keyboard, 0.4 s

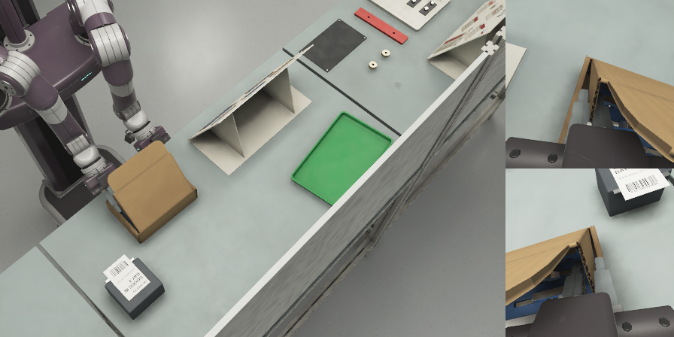R -330 1475 696, 51 65 -56, -78 7 -63, 16. L -196 1473 827, 54 67 -50, -63 -8 -78, 6. Base. Camera 1578, 3 87 49, 100 -4 0

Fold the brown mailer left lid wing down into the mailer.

R> f1 s1 k10 l8 x1 L> x2
